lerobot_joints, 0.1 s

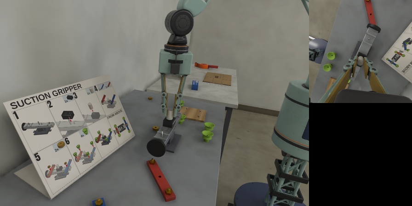R joints 59 43 104 0 33 -75, 424 -657 155, 0 0 -100, 27 -96 0, 26. Torso joints 240. Base. Camera 1178 -485 500, -88 -28 -38, -33 94 6
{"j1.pos": 59.1, "j2.pos": 42.8, "j3.pos": 104.4, "j4.pos": 0.0, "j5.pos": 33.1, "j6.pos": -75.1, "grip.pos": 15, "t1.pos": 240.0, "forward.pos": 0.0, "left.pos": 0.0, "turn_left.pos": 0.0}

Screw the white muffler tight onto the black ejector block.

{"j1.pos": 59.1, "j2.pos": 42.8, "j3.pos": 104.4, "j4.pos": 0.2, "j5.pos": 32.9, "j6.pos": -54.5, "grip.pos": 9, "t1.pos": 240.0, "forward.pos": 0.0, "left.pos": -0.2, "turn_left.pos": 0.0}
